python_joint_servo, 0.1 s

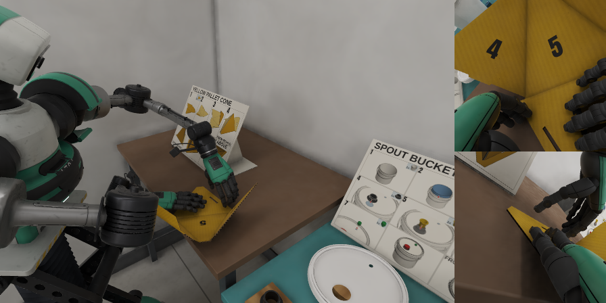R joints 77 -12 -120 101 -165 96 -62, 315 176 779, 30 4 -95, 94 17 30, 30, tips 56 104 74, 27 146 93, 6 153 102, -18 145 98, -40 122 85. L joints 66 68 -75 114 76 -51 -19, 458 204 844, 6 18 -98, -48 87 12, 81, tips 15 -1 126, 21 -97 126, 4 -96 125, -12 -98 122, -28 -98 105. Torso joints 248. Base. Camera 483 -536 1392, 1 89 -46, 100 -4 -4
right.servo_j([1.337, -0.206, -2.090, 1.758, -2.875, 1.674, -1.080])
right.gripper.move(0.030)
right.move_thumb(0.056, 0.104, 0.074)
right.move_index(0.027, 0.146, 0.093)
right.move_middle(0.006, 0.153, 0.102)
right.move_ring(-0.018, 0.145, 0.098)
right.move_little(-0.040, 0.122, 0.085)
left.servo_j([1.158, 1.189, -1.316, 1.998, 1.321, -0.895, -0.327])
left.gripper.move(0.081)
left.move_thumb(0.015, -0.001, 0.126)
left.move_index(0.021, -0.097, 0.126)
left.move_middle(0.004, -0.096, 0.125)
left.move_ring(-0.012, -0.098, 0.122)
left.move_little(-0.028, -0.098, 0.105)
torso.move(0.248)
base.move(0.000, 0.000, 0.000)

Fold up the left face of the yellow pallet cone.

right.servo_j([1.344, -0.182, -2.076, 1.752, -2.852, 1.636, -1.094])
right.gripper.move(0.015)
right.move_thumb(0.056, 0.105, 0.074)
right.move_index(0.026, 0.144, 0.096)
right.move_middle(0.004, 0.145, 0.110)
right.move_ring(-0.018, 0.145, 0.097)
left.servo_j([1.160, 1.176, -1.316, 1.975, 1.277, -0.912, -0.247])
left.gripper.move(0.087)
left.move_thumb(0.015, 0.003, 0.125)
left.move_index(0.021, -0.100, 0.124)
left.move_middle(0.004, -0.097, 0.125)
left.move_little(-0.028, -0.098, 0.106)
